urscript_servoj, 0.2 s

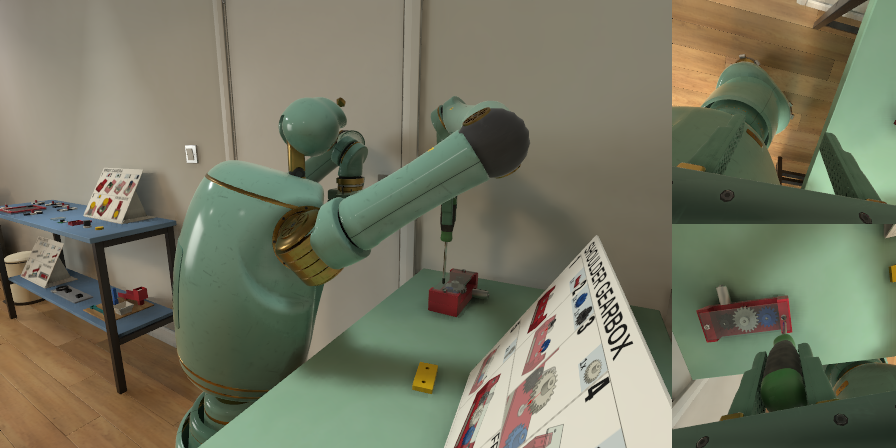R joints 147 35 -97 106 -96 118 -103, 468 -134 227, 1 -1 -100, -71 -70 0, 29. L joints 140 23 -83 135 155 -100 1, 306 61 154, 0 0 -100, 63 -78 0, 75. Torso joints 148. Base. Camera -3 -829 399, 28 93 -22, 96 -30 -2
servoj([2.5653, 0.6026, -1.6934, 1.8512, -1.6806, 2.0655, -1.8001]) # right
rq_move(188) # right
servoj([2.4474, 0.4026, -1.4568, 2.3531, 2.6993, -1.7396, 0.0177]) # left
rq_move(81) # left
set_torso([0.148])
set_base([0.000, 0.000, 0.0000])

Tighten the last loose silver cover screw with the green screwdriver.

servoj([2.5516, 0.6063, -1.6940, 1.8623, -1.6860, 2.0524, -1.7858]) # right
rq_move(208) # right
set_base([0.000, 0.000, 0.0002])
